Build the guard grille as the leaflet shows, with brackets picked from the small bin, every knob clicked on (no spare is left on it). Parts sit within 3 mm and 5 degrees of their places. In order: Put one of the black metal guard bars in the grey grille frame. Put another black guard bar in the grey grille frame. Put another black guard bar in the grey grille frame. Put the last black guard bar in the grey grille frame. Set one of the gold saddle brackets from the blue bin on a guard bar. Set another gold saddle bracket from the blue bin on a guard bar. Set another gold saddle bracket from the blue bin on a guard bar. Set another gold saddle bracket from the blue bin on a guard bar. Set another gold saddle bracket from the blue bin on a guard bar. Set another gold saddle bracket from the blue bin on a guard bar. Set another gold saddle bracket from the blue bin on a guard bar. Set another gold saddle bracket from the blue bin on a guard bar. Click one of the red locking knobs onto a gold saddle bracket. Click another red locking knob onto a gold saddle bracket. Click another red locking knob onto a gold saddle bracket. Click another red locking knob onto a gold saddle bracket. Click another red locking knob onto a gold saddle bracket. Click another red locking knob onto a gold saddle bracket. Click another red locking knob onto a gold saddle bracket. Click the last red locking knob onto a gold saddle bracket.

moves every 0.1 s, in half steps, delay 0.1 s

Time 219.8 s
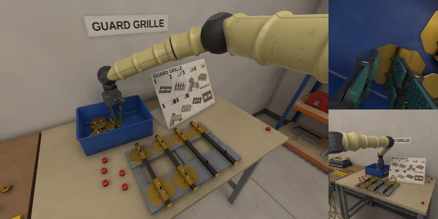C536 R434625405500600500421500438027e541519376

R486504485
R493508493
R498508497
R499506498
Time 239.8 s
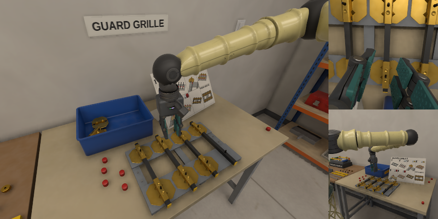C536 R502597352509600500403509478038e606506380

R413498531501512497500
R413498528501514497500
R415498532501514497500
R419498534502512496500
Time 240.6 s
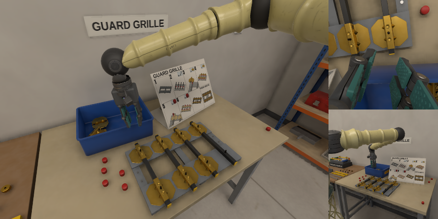C536 R465596366515599497401515498034e568501382

R420494531502512496500
R419494529502514496494
R420496528501514497500e421506482
R422498530501512497500
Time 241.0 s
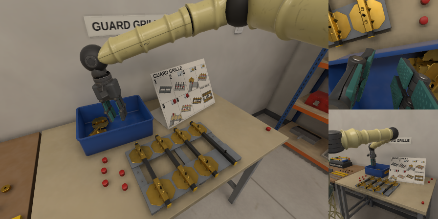C536 R448595373518598496402519508033e549501378

R420500531503512498500
R416502529503514498500
R420512528502514496500
R428524528502512496500
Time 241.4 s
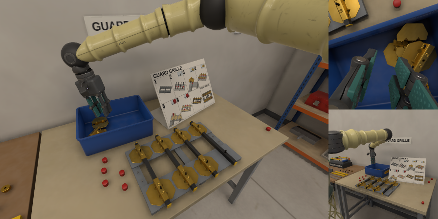C536 R428596380521598494404522519031e530503372

R437542525503510498503
R448554520503510498497
R467552512
R483544507
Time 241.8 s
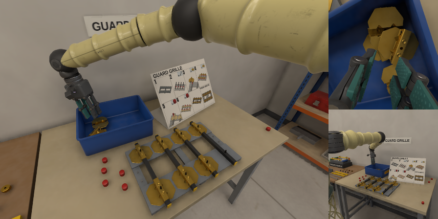C536 R417605385523597492406524526028e514511364

R494532502501500502500
R499522498
R502512499
R501506497
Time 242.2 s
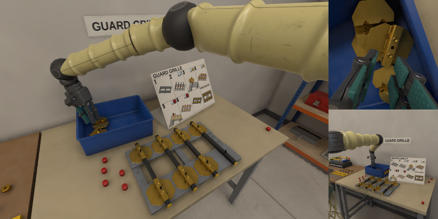C536 R415612385523597493406524526028e512514362

hold
hold
hold
R502500499
R501502497
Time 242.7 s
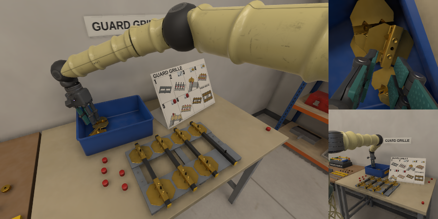C536 R415612385522597493406524526028e512515362

R501506497
R500510500
R500516500
R500520500
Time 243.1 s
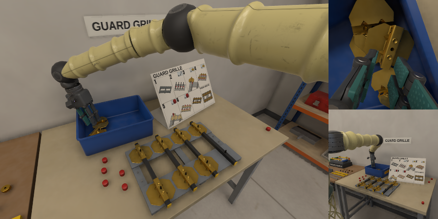C536 R416614385522597493406524526028e512516362

R502522499
R501522497
R499520498
R499516498
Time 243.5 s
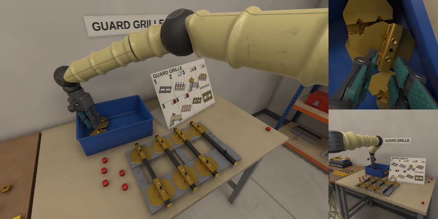C536 R416619385523597493406524526028e511519361

R501514497
R502510496
R503506498
R502504499
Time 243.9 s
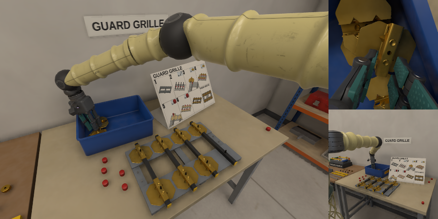C536 R416622385523597493406524526028e511520361

hold
R501500497
hold
hold
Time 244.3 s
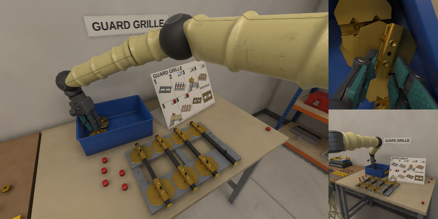C536 R416623384522597493406524526028e511520361

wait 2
R499500498
hold
R499502498
R499504498
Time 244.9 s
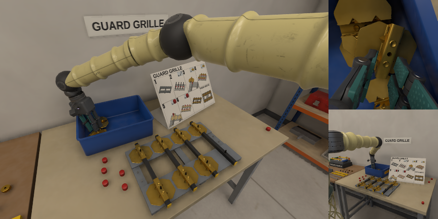C536 R416623384522597493406524526028e510520361

R502506499
R502506499
R502506499
R501504497
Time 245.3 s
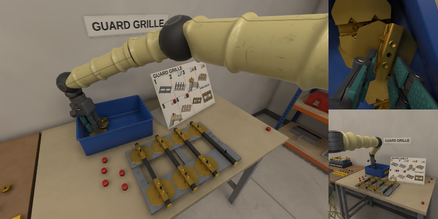C536 R416625384522597493406524526028e510521360

R501504497
hold
R500500500
hold
